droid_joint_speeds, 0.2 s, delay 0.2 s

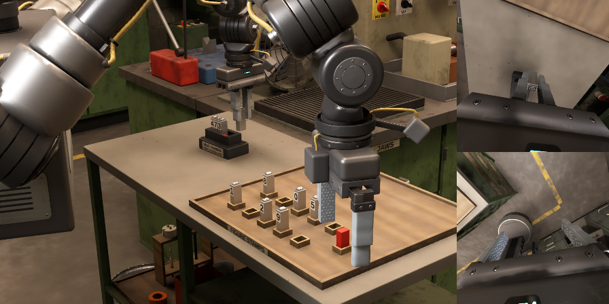R joints 137 -14 128 115 49 32 172, 461 -389 1090, 0 0 -100, 0 -100 0, 110. L joints 118 52 -128 94 -73 16 65, 522 457 977, 1 0 -100, -89 -45 0, 19. Torso joints 730. Camera 173 -1159 1510, 18 92 -35, 98 -20 -4

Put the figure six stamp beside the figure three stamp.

[0.01, -0.01, 0.00, 0.01, 0.00, 0.00, 0.00, 0.00, -0.01, 0.20, -0.07, -0.20, 0.00, -0.02, -0.36, 1.00, 0.000]
